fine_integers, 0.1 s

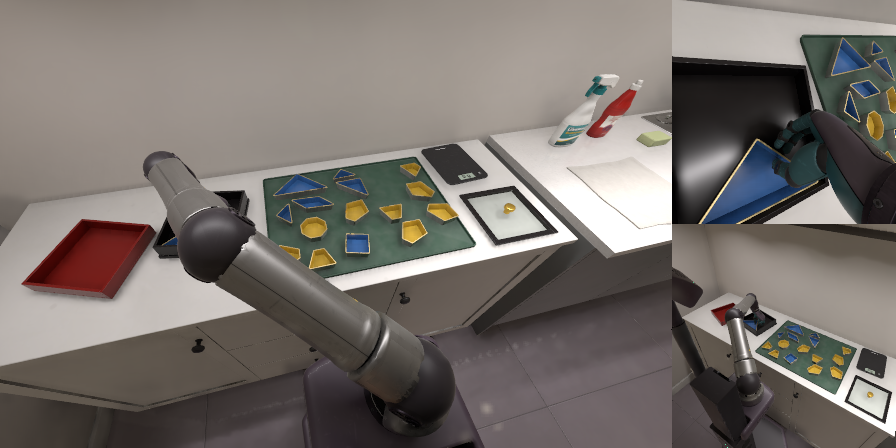R 573 378 43, -25 28 -93, 54 -76 -37, 14, tips 15 32 124, 25 61 125, 7 61 125, -10 42 59, -22 40 53. Base. Camera 17 139 651, 62 -15 -77, -23 -97 0
57347,37807,4319,-26477,-8584,2195,1386,1537,3220,12356,2469,6091,12532,686,6123,12499,-980,4167,5871,-2161,3986,5278,0,0,0

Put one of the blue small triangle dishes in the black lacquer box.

57379,37761,4652,-26477,-8581,2203,1462,1546,3124,12346,2391,6161,12534,687,6217,12497,-981,4082,6382,-2172,4014,5625,-13,10,0
